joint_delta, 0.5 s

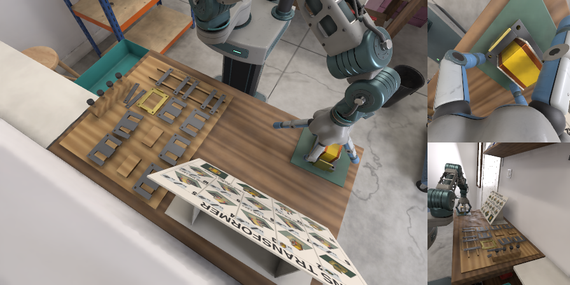R joints -6 -67 48 77 0 56 70, 369 469 39, 0 0 -100, 100 5 0, 78, tips 0 -48 158, 125 0 137, 0 49 158, -123 0 139. Torso joints 589. Base. Camera 758 335 617, -37 -21 -91, -51 86 1

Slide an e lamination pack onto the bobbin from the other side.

R502499493502500504498505t500497500i500500500m500502499r499500499 B500500500
